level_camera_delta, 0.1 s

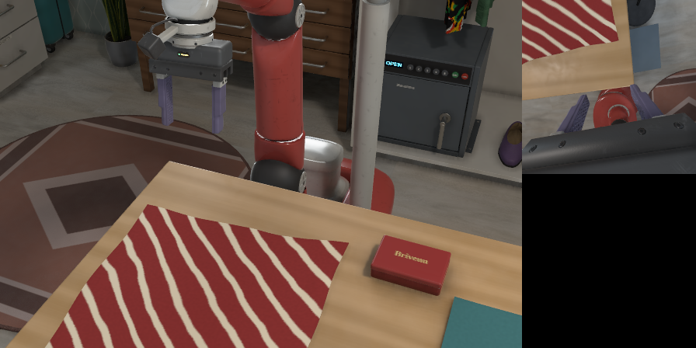R -119 544 835, -6 98 -19, -95 1 32, 70. Camera 1520, -2 61 79, 100 3 0

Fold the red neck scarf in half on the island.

R516488455492493502467
